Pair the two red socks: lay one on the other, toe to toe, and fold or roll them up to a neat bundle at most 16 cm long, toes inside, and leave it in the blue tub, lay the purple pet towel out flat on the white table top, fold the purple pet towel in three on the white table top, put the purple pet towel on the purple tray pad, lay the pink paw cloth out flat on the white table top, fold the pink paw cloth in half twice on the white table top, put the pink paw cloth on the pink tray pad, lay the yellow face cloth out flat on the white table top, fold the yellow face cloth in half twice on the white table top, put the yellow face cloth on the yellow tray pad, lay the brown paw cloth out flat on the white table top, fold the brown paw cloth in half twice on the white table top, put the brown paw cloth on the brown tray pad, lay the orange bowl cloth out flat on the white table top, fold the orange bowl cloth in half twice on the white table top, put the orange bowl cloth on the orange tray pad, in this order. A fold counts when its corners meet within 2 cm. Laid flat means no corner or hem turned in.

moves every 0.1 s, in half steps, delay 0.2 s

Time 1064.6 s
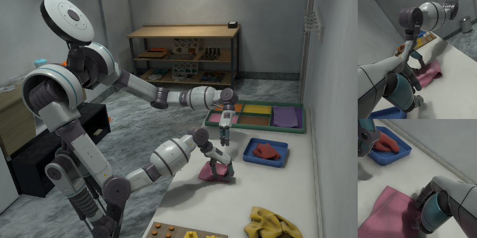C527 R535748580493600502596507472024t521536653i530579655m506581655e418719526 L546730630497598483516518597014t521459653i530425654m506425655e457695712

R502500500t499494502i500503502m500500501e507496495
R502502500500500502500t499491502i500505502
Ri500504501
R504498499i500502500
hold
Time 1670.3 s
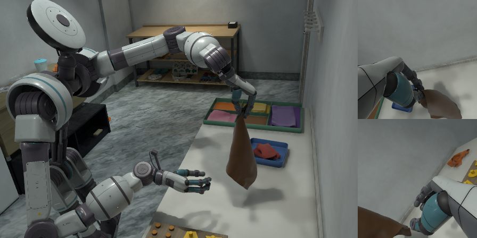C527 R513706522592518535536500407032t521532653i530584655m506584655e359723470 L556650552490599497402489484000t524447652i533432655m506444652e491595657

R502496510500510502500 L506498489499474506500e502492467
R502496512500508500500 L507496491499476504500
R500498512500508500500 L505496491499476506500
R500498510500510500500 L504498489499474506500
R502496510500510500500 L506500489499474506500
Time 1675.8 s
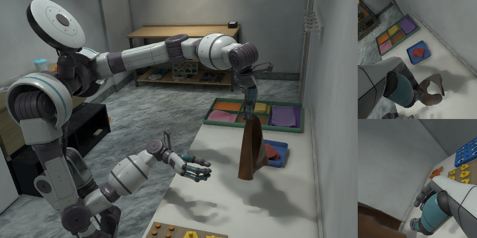C527 R516703532598521495495501400032t521532653i530584655m506584655e374736510 L560648541487591462470460414000t525445651i525430655m507444652e494598631

hold
hold
hold
hold
hold
hold
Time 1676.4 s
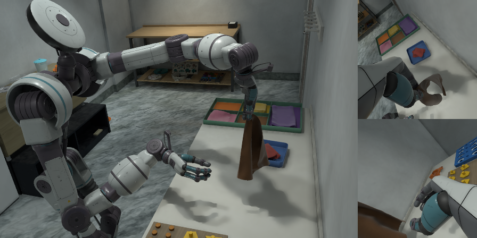C527 R516703532598521495495501400032t521532653i530584655m506584655e374736510 L560648541487591462470460414000t525445651i525430655m507444652e494598631

hold
hold
hold
hold
hold
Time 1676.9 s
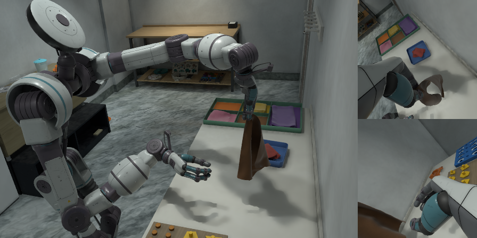C527 R516703532598521495495501400032t521532653i530584655m506584655e374736510 L560648541487591462470460414000t525445651i525430655m507444652e494598631

hold
R501498496498498500500 L500500502498504502500
R500498490498494500500 L498500502496508503500
R501498484500490500500 L498500502496512503500
R501498480502488500500 L498500500494514503500
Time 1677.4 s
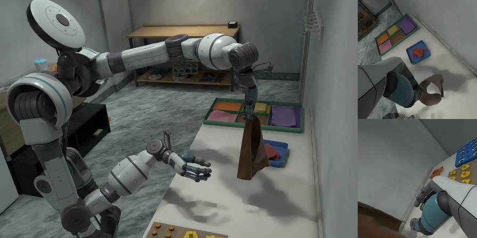C527 R516702532598521497497500400032t521532653i530584655m506584655e374736508 L560648541485591461468458415000t525445651i525430655m507444652e494599632

R500498476500486500500 L498500502495516505500
R500498474500484500500 L497502505495518505500
R500498474500484500500 L496500503493520505500
R500498476500484500500 L498500502493520505500
R500496476500484500500 L498500502493520505500
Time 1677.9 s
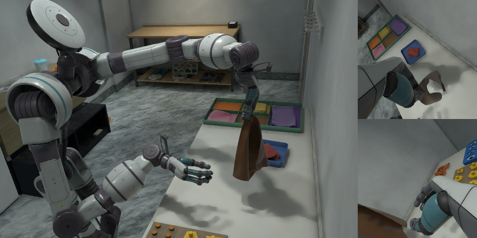C527 R516702526597521509509500400032t521532653i530584655m506584655e370733495 L559648542475588460457453423000t525445651i525430655m507444652e494601635

R500498474500484500500 L498500502493520505500
R499498472500484500500 L496500503493520505500
R499498472500484500500 L496500503493520505500e500500510
R502496473500484500500 L496500503493520505500
R502496475500482500500 L498496502492518503500
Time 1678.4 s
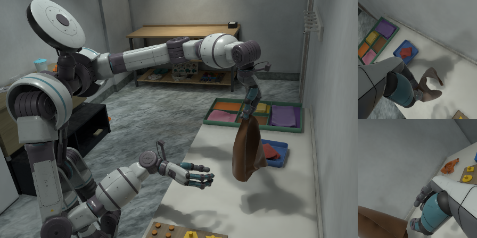C527 R516701520595521523524500403032t521532653i530584655m506584655e365728481 L558649542463584460447446435000t525445651i525430656m507444652e494603638

R500500474500482500500 L498502502493518505500
R502500473500484500500 L498502502495520505500
R502496473500484500500 L498500500495520505500
R502496475500484500500 L496502501493520505500
R500498476500486500500 L496502501493518505500
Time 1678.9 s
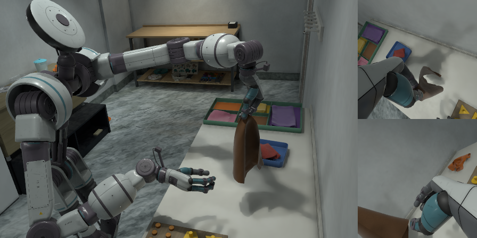C527 R517700514591520537538500407032t521532653i530584655m506584655e361719465 L557648543453580463439440448000t525445651i525430656m507444652e495604639

R500498478500486500500 L498500502494516503500
R501498482500488500500 L498500500494514503500
R500498486500492500500 L498500500496510503500
L498502500498506502500
R500498498
